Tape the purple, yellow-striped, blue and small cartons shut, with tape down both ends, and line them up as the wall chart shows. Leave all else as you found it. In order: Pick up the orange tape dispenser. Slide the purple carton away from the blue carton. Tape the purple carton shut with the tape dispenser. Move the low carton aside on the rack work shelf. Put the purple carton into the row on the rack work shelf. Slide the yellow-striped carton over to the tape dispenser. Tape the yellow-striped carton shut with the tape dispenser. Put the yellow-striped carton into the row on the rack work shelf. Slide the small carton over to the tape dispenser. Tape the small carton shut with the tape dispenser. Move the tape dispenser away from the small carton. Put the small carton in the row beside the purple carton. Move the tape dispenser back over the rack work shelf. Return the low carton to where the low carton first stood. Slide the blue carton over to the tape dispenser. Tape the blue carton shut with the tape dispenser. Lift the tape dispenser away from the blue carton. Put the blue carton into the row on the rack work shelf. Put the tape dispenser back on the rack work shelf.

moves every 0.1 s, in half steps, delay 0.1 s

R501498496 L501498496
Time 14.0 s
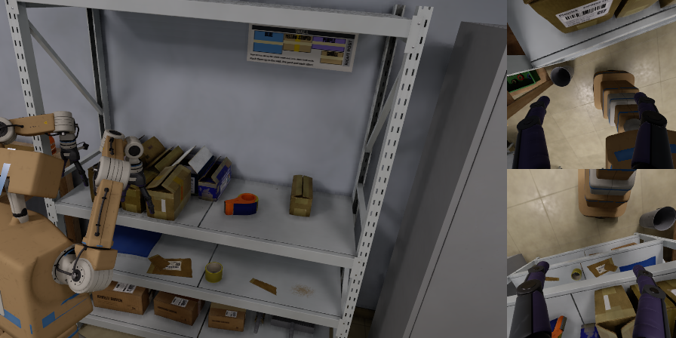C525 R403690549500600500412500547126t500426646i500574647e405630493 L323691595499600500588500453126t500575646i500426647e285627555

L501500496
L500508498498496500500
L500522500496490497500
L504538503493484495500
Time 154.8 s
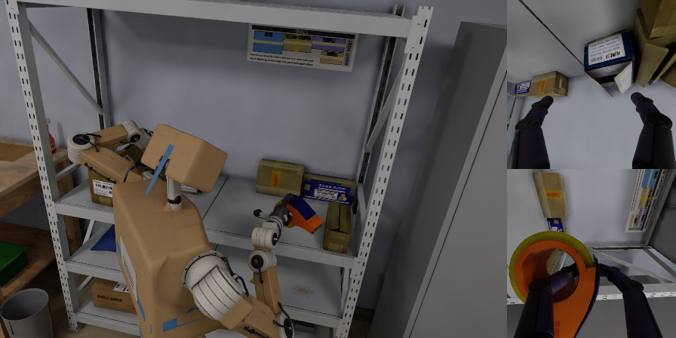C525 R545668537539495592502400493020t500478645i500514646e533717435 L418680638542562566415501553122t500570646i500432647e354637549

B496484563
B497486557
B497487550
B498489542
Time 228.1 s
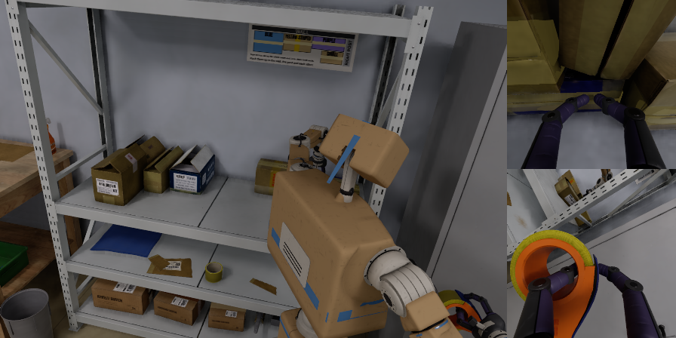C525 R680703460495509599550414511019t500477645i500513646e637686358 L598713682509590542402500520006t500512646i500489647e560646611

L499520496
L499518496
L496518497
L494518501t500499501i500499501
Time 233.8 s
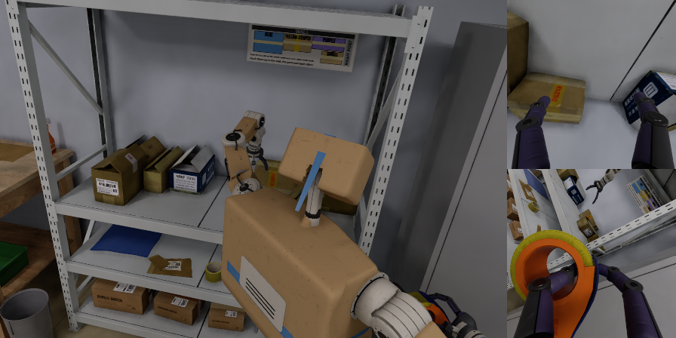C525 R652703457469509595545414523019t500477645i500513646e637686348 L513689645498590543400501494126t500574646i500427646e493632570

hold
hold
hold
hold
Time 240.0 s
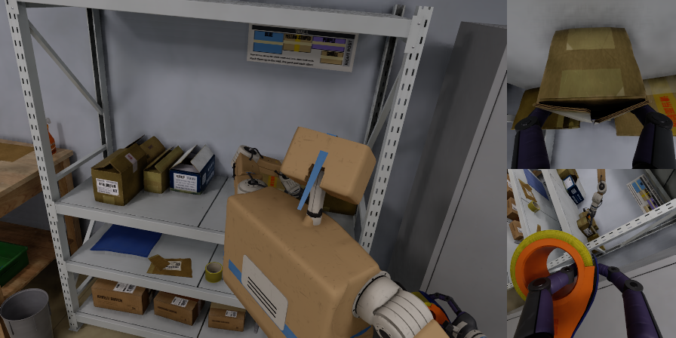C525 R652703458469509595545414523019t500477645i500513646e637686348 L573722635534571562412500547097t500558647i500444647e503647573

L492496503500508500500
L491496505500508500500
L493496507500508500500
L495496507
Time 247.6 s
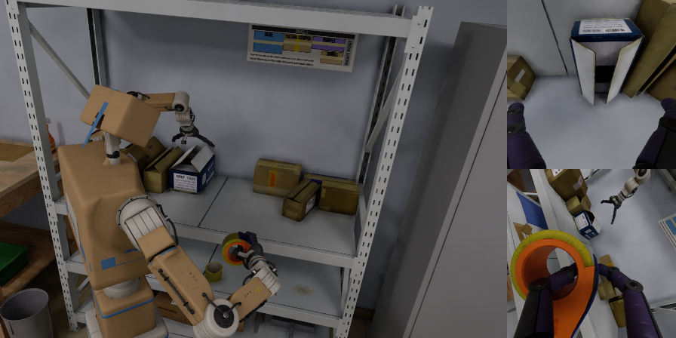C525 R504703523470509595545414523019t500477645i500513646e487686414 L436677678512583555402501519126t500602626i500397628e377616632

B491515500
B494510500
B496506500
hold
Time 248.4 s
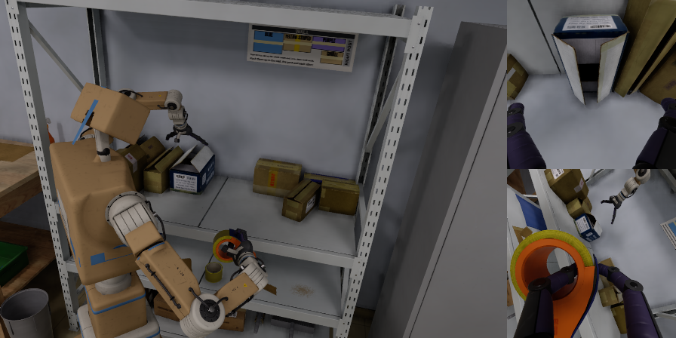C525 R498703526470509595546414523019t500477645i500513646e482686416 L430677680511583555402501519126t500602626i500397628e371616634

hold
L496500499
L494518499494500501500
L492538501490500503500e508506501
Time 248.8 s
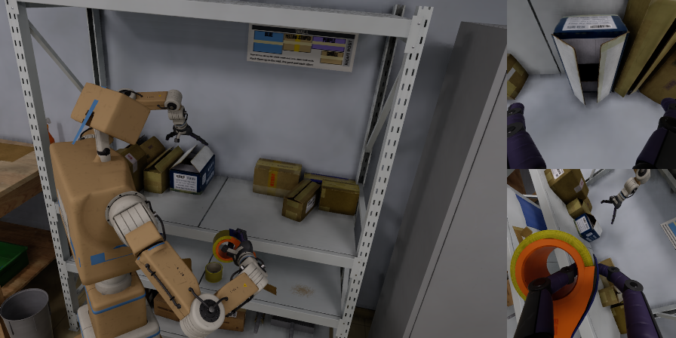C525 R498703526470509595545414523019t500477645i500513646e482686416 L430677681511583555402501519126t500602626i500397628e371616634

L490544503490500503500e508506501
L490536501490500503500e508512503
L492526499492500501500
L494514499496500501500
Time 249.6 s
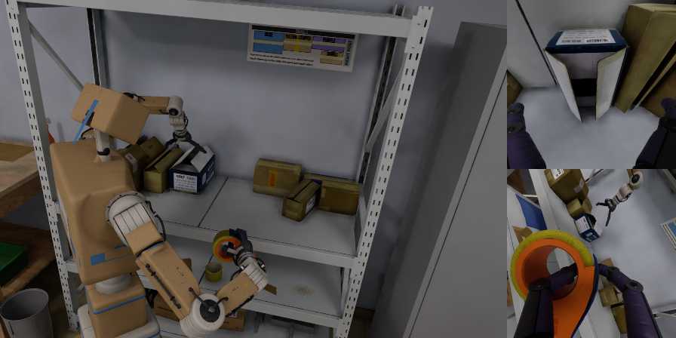C525 R498703526470509595545414523019t500477645i500513646e482686416 L428688681509588547402500518126t500602626i500398628e372619635

L512582514495500477500
L512596518495500477500
L510588514497500479500
L505574507498500486500
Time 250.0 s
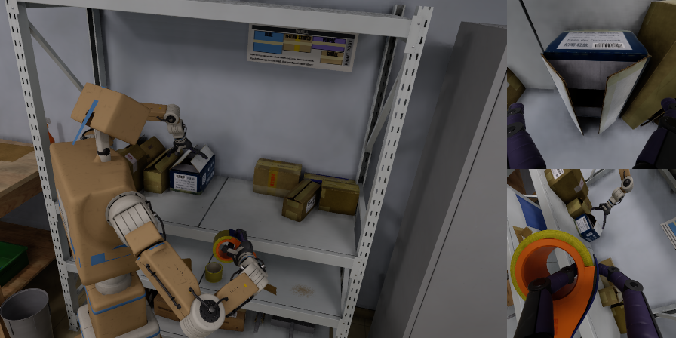C525 R498703526470509595545414523019t500477645i500513646e482686416 L431702683518588544402511518126t500602626i500398628e368627639

L500558500
L500532498501502496500
L500510498502502500500
L498508498504500517500
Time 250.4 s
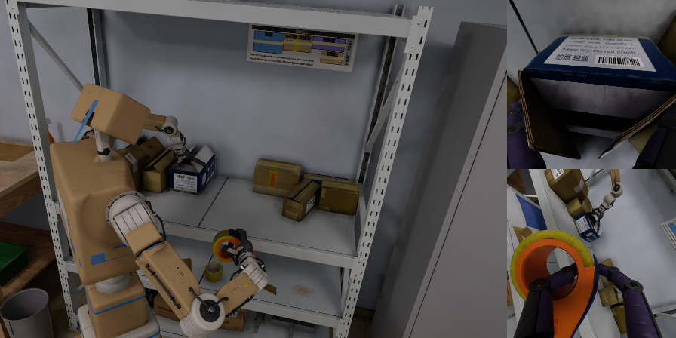C525 R498703526470509595545414523019t500477645i500513646e482686416 L432715685524587544403517518126t500602626i500398628e367635641

L496514497506500533500t500499500
L496510497504500527500
L494502499
L492496499
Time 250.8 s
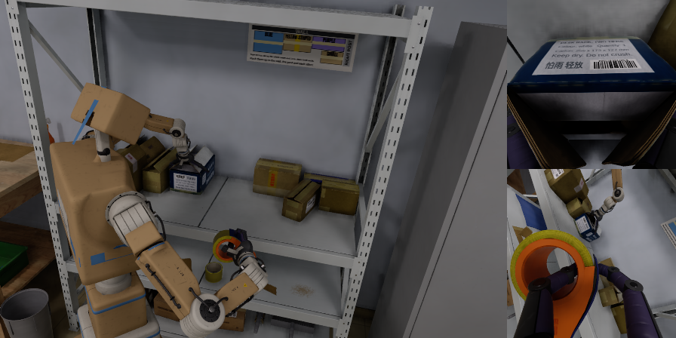C525 R499703526470509595546414523019t500477645i500513646e482686416 L432718685510588546402501519126t500601627i500398628e377635638

L492496499
hold
hold
hold
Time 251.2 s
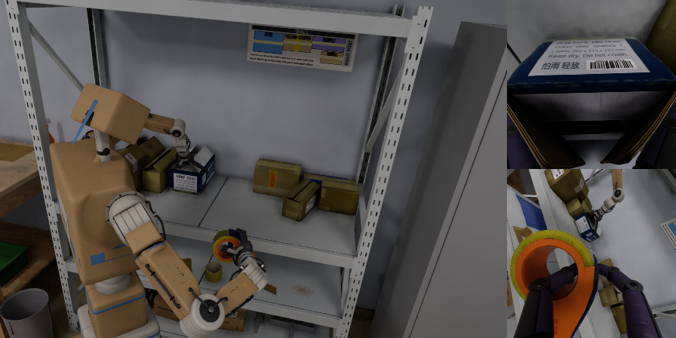C525 R498703526470509595545414523019t500477645i500513646e482686416 L431718685509588546402501519126t500600627i500398628e377635638

Lt500495505i500506504
hold
Lt500495505
Lt500499500i500501500
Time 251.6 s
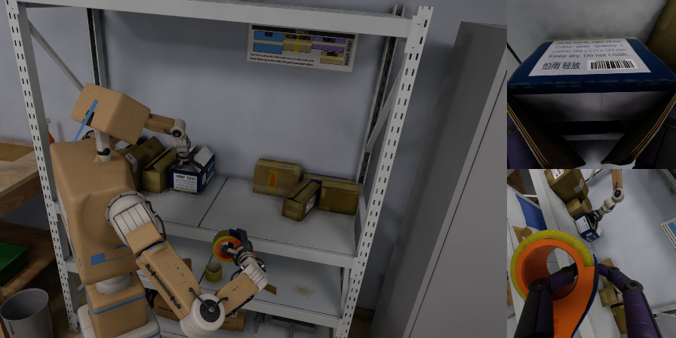C525 R498703526470509595545414523019t500477645i500513646e482686416 L431718685509588546402501519126t500597630i500401631e377635638

Lt500492505i500513509
Lt500482510i500528515
Lt500475513i500540518
Li500538516
Lt500475512i500539516
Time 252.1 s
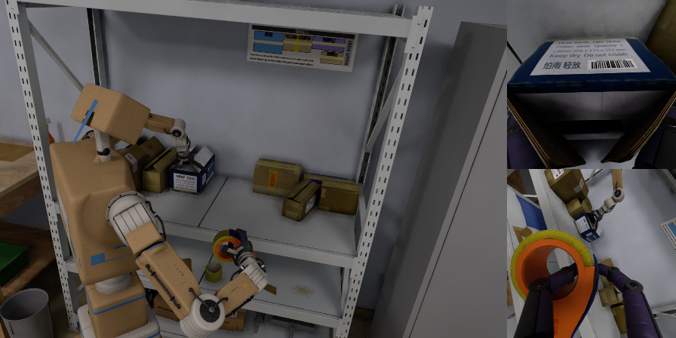C525 R498703526470509595545414523019t500477645i500513646e482686416 L431717685510588546402501519126t500594632i500405634e377635638

hold
hold
L506500485502502500500
L517500466502504500500
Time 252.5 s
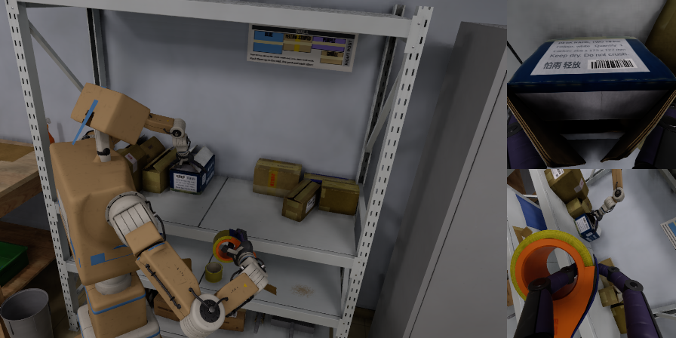C525 R498703526470509595545414523019t500477645i500513646e482686416 L431717685510588546402501519126t500593632i500406634e377634638

L521500446500508500500
L519500434500512500500
L519500422500516500500
L518500416500518500500
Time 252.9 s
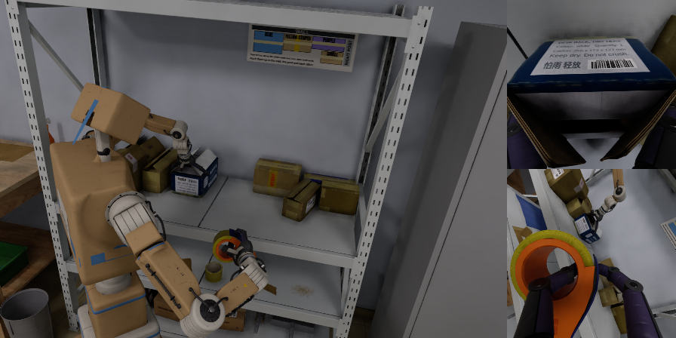C525 R498703526470509595545414523019t500477645i500513646e482686416 L435717675512588546403501524126t500594632i500406634e378634638

L516500415500522502500
L514500415498526502500
L509500418498528500500
L505500418500532500500
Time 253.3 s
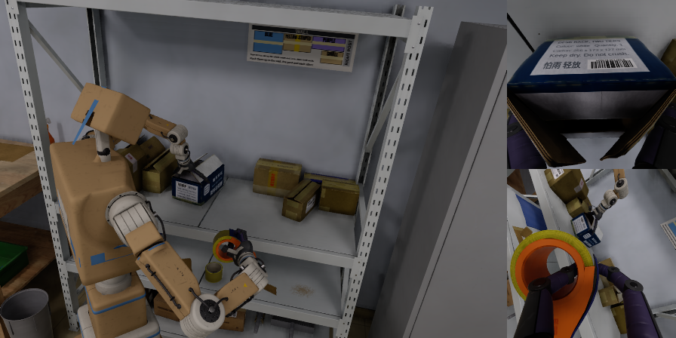C525 R498703526470509595545414523019t500477645i500513646e482686416 L440717656520588543409501540126t500593632i500406634e379633638

L501500419500536502500
L499500421500540502500e498494500
L498500425500542500500e494494501
L498500429498540502500
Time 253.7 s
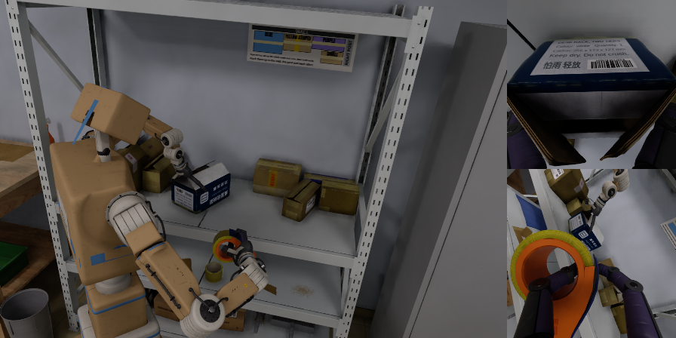C525 R498703526470509595545414523019t500477645i500513646e482686416 L441717641529588538420501560126t500593632i500406634e378632638

L497500437500540502500
L498500443500542500500
L496500453500542500500
L496500459500542502500
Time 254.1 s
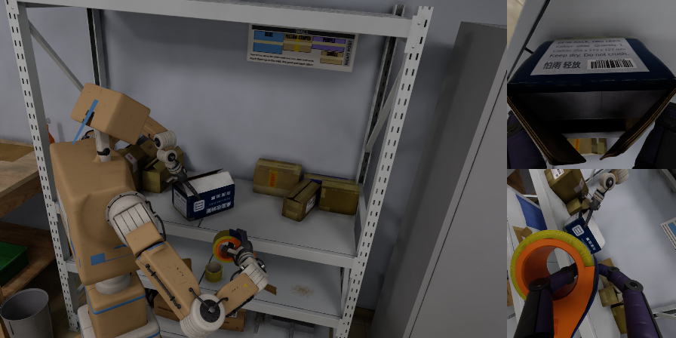C525 R498703526470509595545414523019t500477645i500513646e482686416 L441717628539588528441501581126t500593632i500406634e376632638

L495500465500540502500
L494500467500540500500
L494500467500542500500
L496500471500538500500
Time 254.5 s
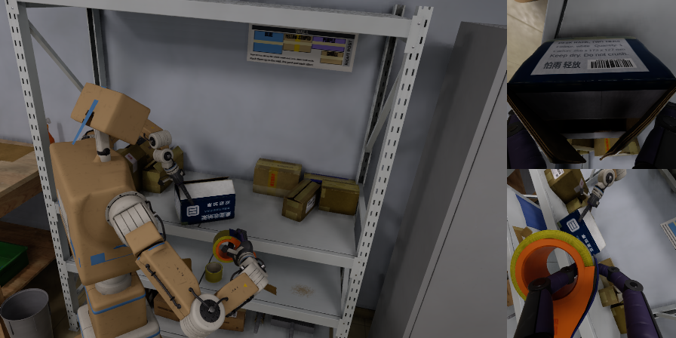C525 R498703526470509595545414523019t500477645i500513646e482686416 L441717620545588515468501595126t500593633i500406634e371634640

L497500481500524500500
L497500492500510500500
hold
hold
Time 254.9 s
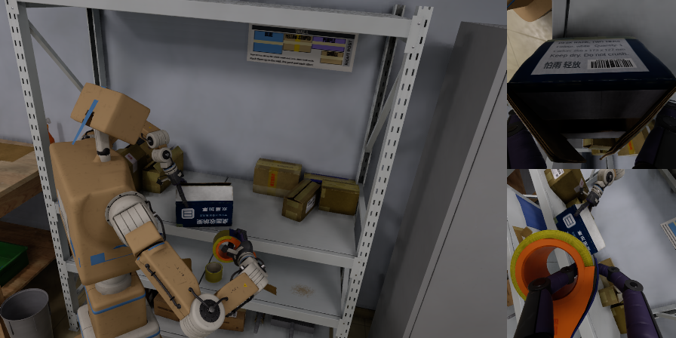C525 R498703526470509595545414523019t500477645i500513646e482686416 L441717615547588506485501599126t500593632i500406634e367636641

Lt500488507i500518510
Lt500499500i500500501
Lt500502498i500497499
Lt500504497i500496498
Lt500504497i500498498
Li500499499
L498470500e501478496
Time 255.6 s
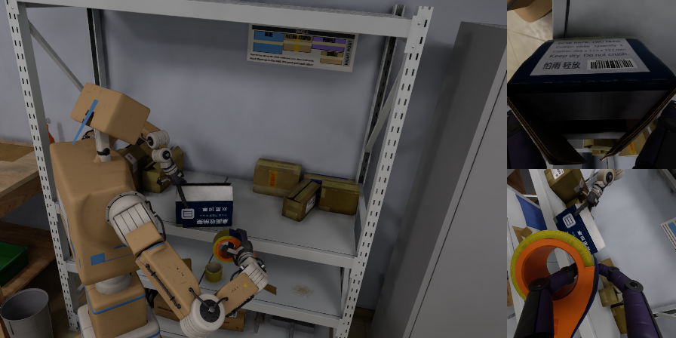C525 R498703526470509595545414523019t500477645i500513646e482686416 L441717615547588506485501599126t500598629i500401631e367636641

L498420500e491450493
L498386500t500502499i500499499e484434488
L496376499i500498499e482432483
L496402499t500502499
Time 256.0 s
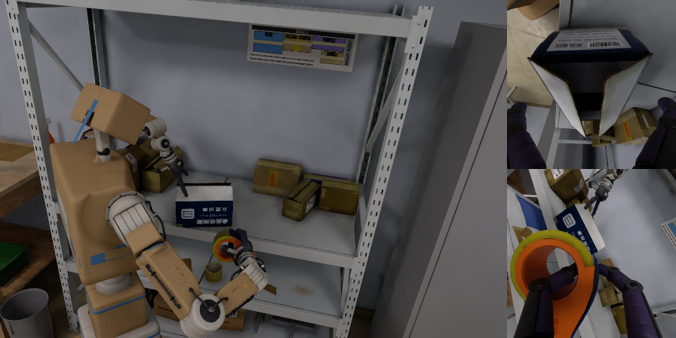C525 R498703526470509595545414523019t500477645i500513646e482686416 L441700616547588506485501599126t500600628i500400630e365627639

L498448500t500501499i500499499
hold
Li500500499
Li500499499
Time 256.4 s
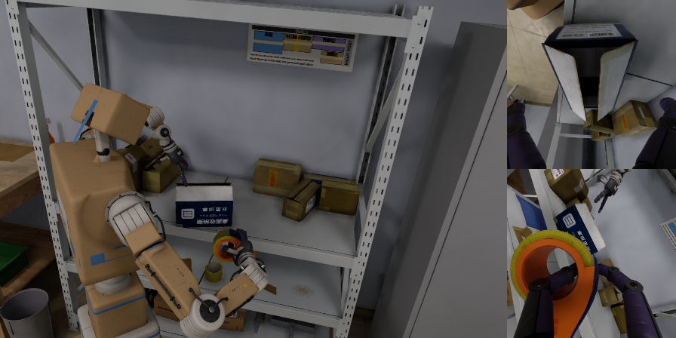C525 R498703526470509595545414523019t500477645i500513646e482686416 L441691616547588506485501599126t500601627i500399629e363620638

hold
R502490500502502502500 L498496498t500494505i500507504
R533464509507510519500 L509492493501506496500t500488510i500513508
R564434517513518538500 L520488487501510494500t500488510i500513508
R580416523518522547500 L525486483499512494500t500488509i500512508
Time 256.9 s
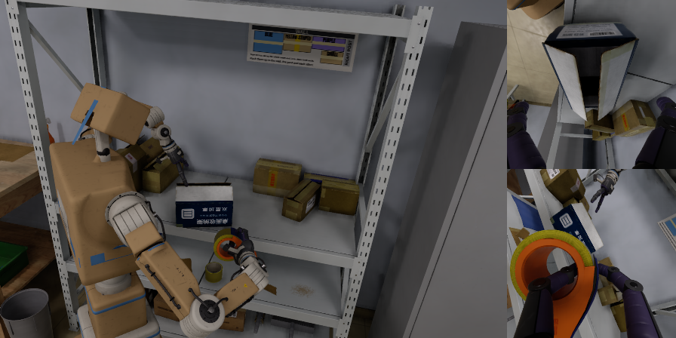C525 R501700527472506596551416520019t500477645i500513646e482687417 L442690615548588505487501599126t500596631i500405633e363620637

R581414525520524547500 L525484483499512494500t500489508i500513508
R581412527520524547500 L523484483499512494500t500489507i500512507
R579412525518524547500 L523484483499512492500t500490506i500511506
R581412525518524549500 L525484483499512492500t500490504i500510504
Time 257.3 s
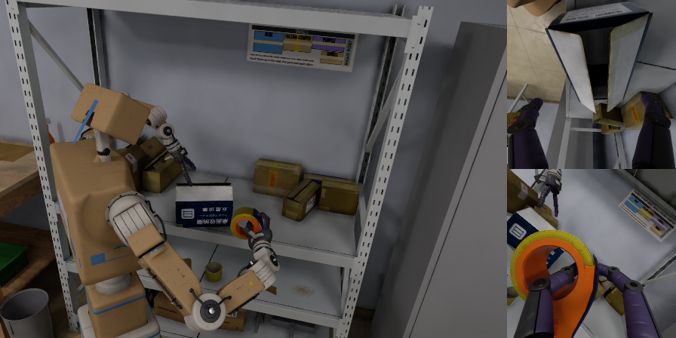C525 R520683532489486598578438500019t500477645i500513646e483692425 L447688612552586501496502600126t500581642i500420642e365620637

R582414523520526549500 L522486485499512494500t500492502i500508503
R582414523520526547500 L524486485499512494500t500494501i500515502
R579416525518524547500 L524486485499512492500t500496500i500513501
R579412527518524549500 L523484483499512492500t500493500i500511500
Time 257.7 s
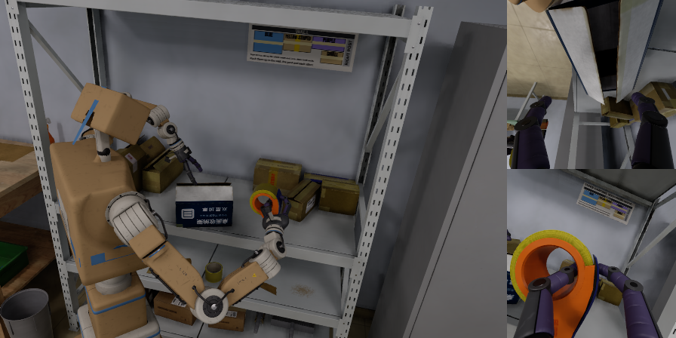C525 R538665537514474596593470479019t500477645i500513646e484695436 L453685608555583495505502600122t500570646i500431647e368621637

R579412527518526549500 L522484485501512492500t500490500i500510500
R579410527518526547500 L523484483501512494500t500491500i500503500
R571416524518524545500 L522486485499510494500t500492500i500504500
R544444514512516530500t500527489i500461474 L514490490499506496500t500496500i500500499
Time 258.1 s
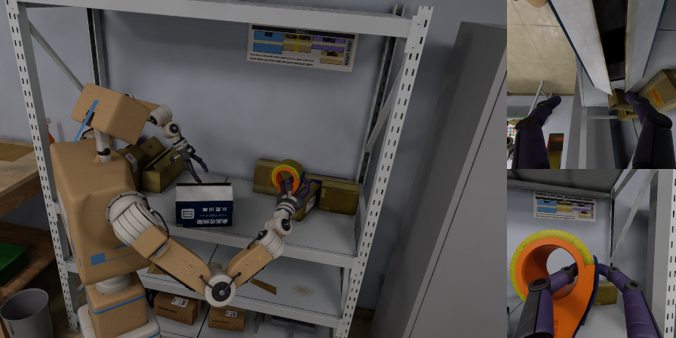C525 R557648543539471587592507461019t500477645i500513646e489692452 L459682605559580491514502599098t500560646i500445647e370621636

R512478504 Lt500498501i500513500
R498492498 Lt500500499i500501500
Lt500498500i500501500
Lt500498499i500496499 B500500501
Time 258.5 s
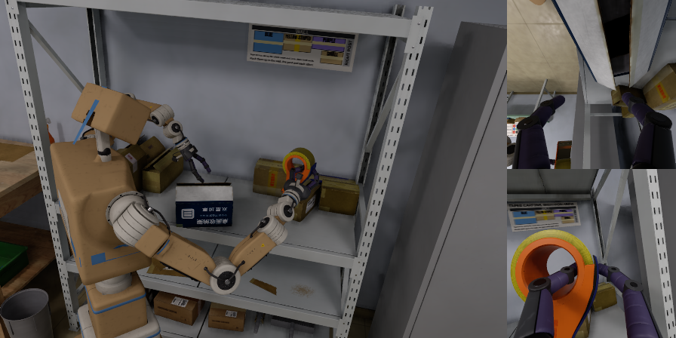C525 R563641545549473583587521456019t500477646i500513646e491689458 L461681604560579488517502599088t500556647i500451647e371621636

Li500498500 B500499507
Li500498500 B500496518
B499492532
B499489545
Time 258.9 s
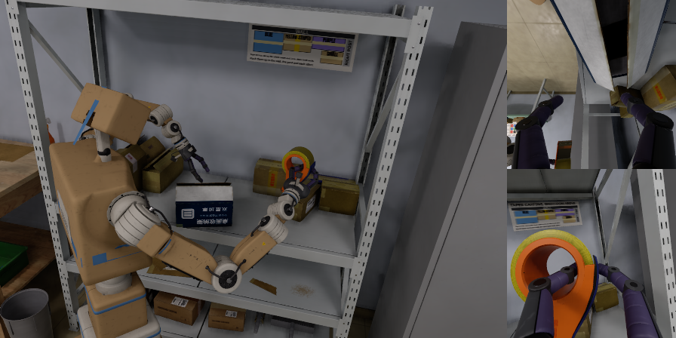C525 R562641549547473584588520458019t500477646i500513646e493689460 L459681605560579490514502599090t500554646i500447647e368621635

B499487555
B500484564
B500482572
B500481576
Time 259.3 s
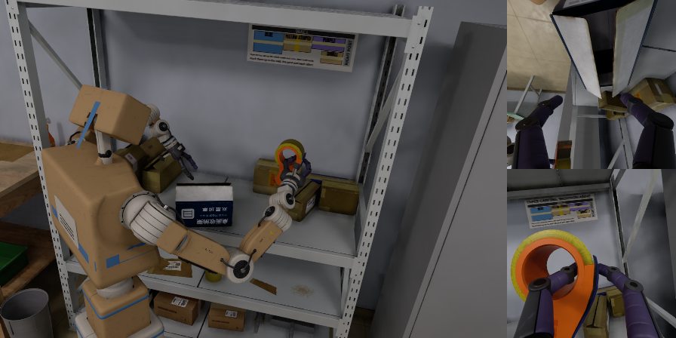C525 R555641574530473591595520474019t500477646i500513646e504689476 L443681611561579501496502600090t500554646i500447647e346621622

B499481578
B499482576
B500483570
B500484566
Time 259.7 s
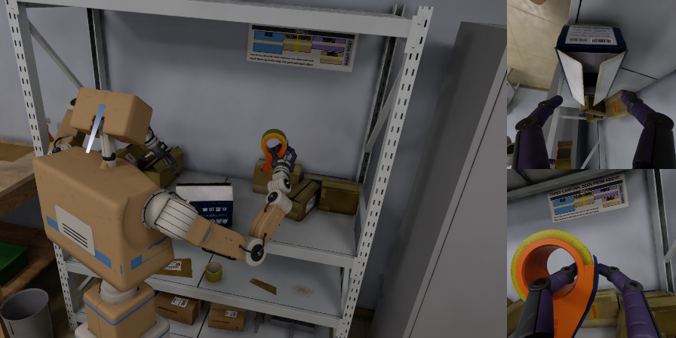C525 R543641600512473596598520493019t500477646i500513646e511689491 L426681613560579513476502597090t500554646i500447647e330621608

B499487555
B499489545
B500492532
B500495519
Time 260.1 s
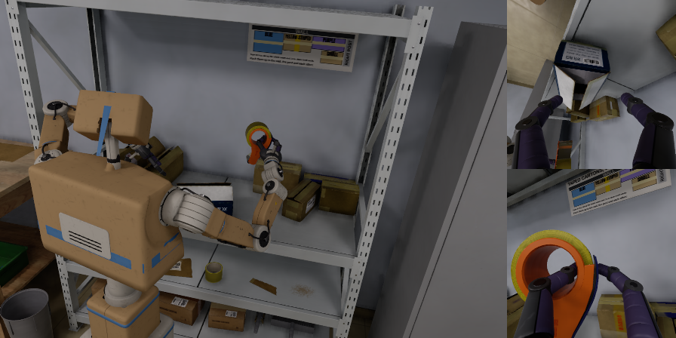C525 R528641620495473596597520510019t500477646i500513646e515689507 L410681613557579523460502592090t500554646i500447647e317621591

hold
hold
hold
hold
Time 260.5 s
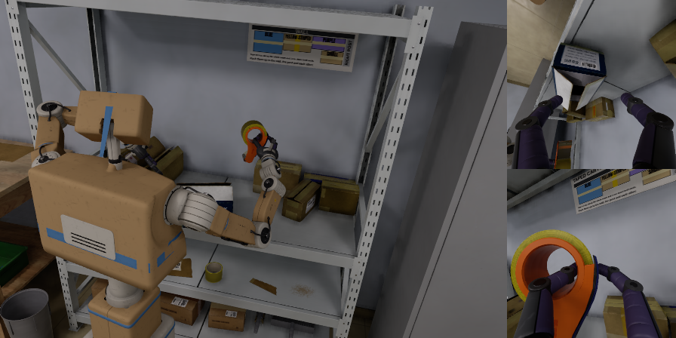C525 R525641623492473596597520514019t500477646i500513646e516689510 L407681613556579525457502590090t500554646i500447647e315621587

hold
R498504498e490508511 L500506498e505528509
R498520498e479528517 L500520498e506566517
R498536500e475544521 L498538498e507592519
R498544498e475550521 L498548498e509598519
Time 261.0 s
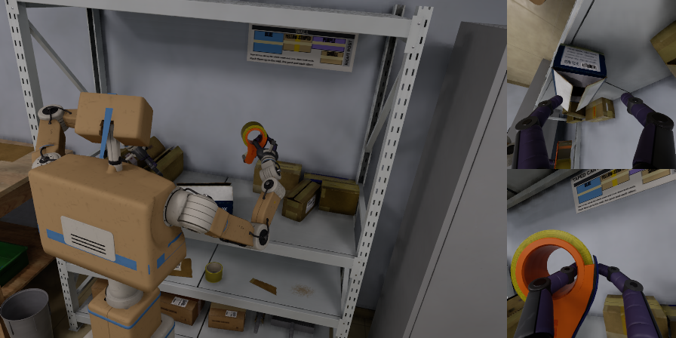C525 R525643623492473596597520514019t500477646i500513646e514692511 L408684612556579525457502590090t500554646i500447647e316627589

R498546498e477548517 L498548498e512594516
R499540496e482544516 L499542496e512586514
R499526496e487536518 L499528496e514572512
Re489522519 L501512496e517552510
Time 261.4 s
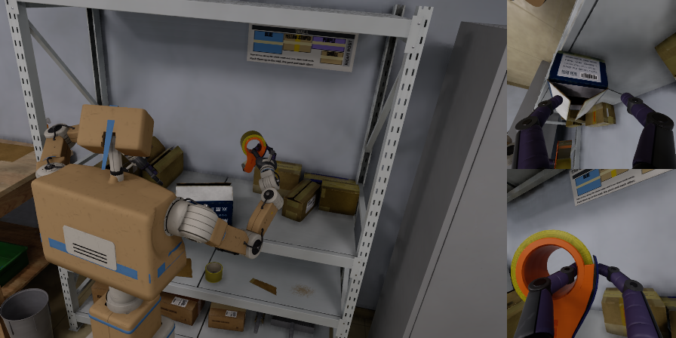C525 R525654623492473596597520514019t500477646i500513646e509703514 L407694613556579525457502590090t500554646i500447647e317647592

Le513524506
hold
hold
hold
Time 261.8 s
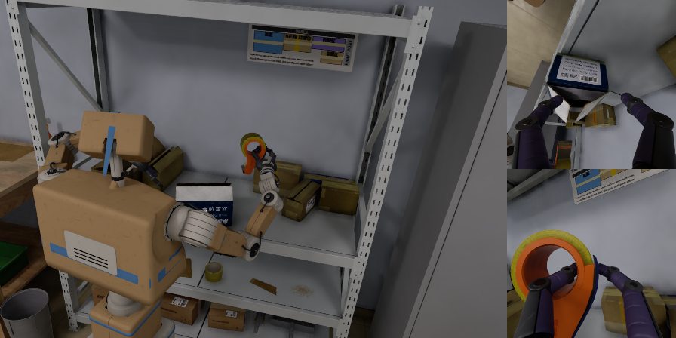C525 R525655623492473596597520514019t500477646i500513646e508706516 L408696613556579525457502590090t500554646i500447647e319653594

R500542500 L538488501503514492500e516496504
R502584500498500502500 L574480506506530487500e531496508
R504594501497500504500 L582478505506532485500
R502578498 L572476504506528487500
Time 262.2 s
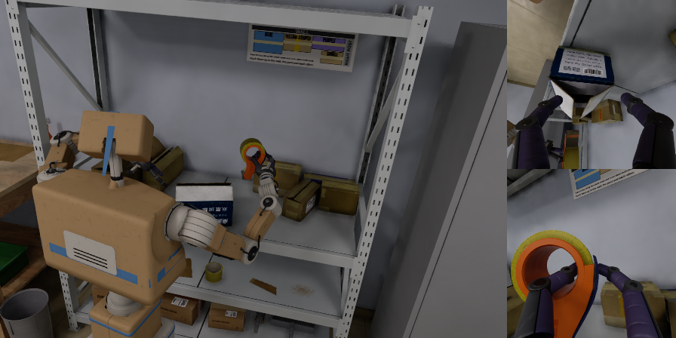C525 R525664623492474596597520513019t500477646i500513646e506710514 L415694613561576520466502594090t500554646i500447647e322653594

R499556496500500502500 L556478502506522489500
R497546495498500502500 L542484500505516491500
R498530498i500462475 L529490498503512492500
R498516500 L518494498501508494500
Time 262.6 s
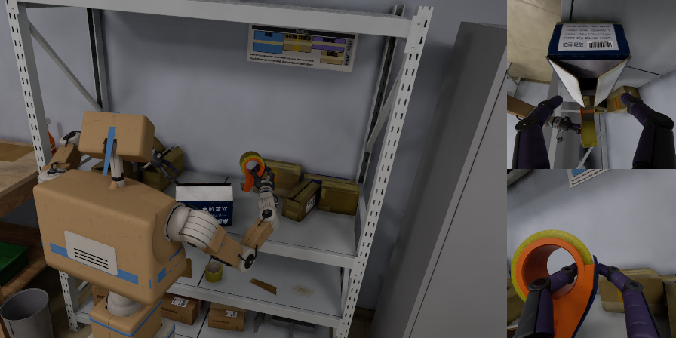C525 R525679623492475596597522513019t500477646i500513646e504715510 L428690614570571512483501599090t500554646i500447647e329654596

R498506498 L508494499
hold
hold
hold
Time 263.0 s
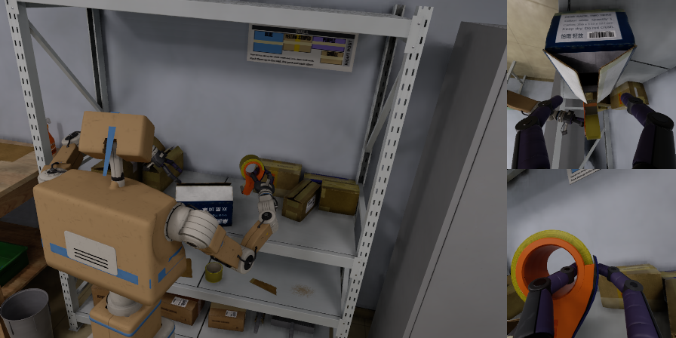C525 R525682623492475597597522513019t500477646i500513646e503715509 L431690614572569509487501599090t500554646i500447647e330654596

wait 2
R496494499 L498498498
R494494499 L496498497
R494494499
hold
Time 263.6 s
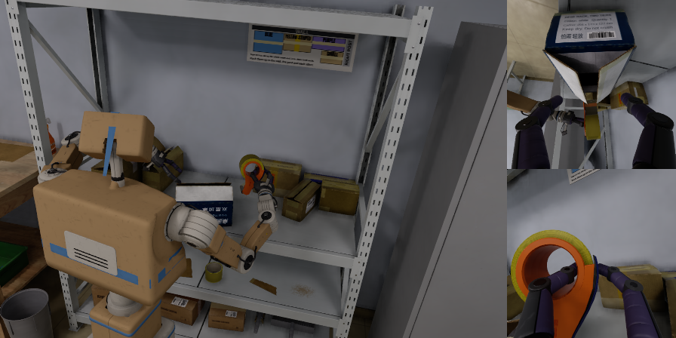C525 R525682624492475597597522513019t500477646i500513646e503715509 L431690614572569509486501599090t500554646i500447647e330654596

L498498498
hold
R500502498502500502500 L510500499
R500518502503500506500 L536504503502500500500
R499534504504502513500 L559508508
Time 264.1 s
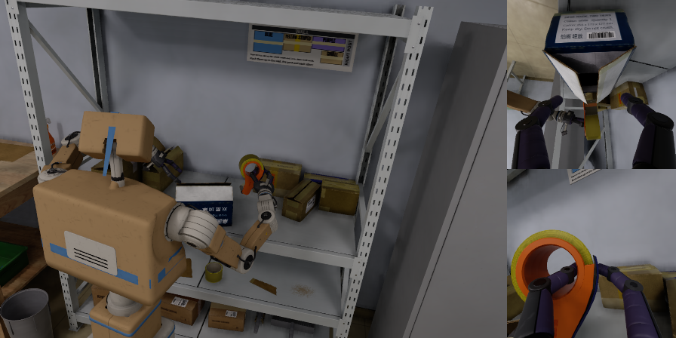C525 R525682624493475596597522513019t500477646i500513646e503715509 L431690615572569509487501599090t500554646i500447647e331654597

R499542504504502513500 L567510509
R500540502505502511500 L563514509
R498538502505502511500 L556528506
R496538501503502510500 L544542502
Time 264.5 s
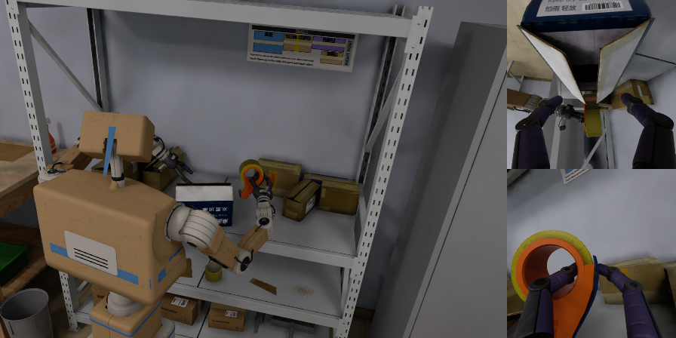C525 R525691625496472596595529513019t500477646i500513646e500717509 L445693617572569509487500599090t500554646i500447647e344654597

R492538499501500508500 L532554502
R488538498501500506500 L520562501
R486538498 L510566499
R480532495 L502558498
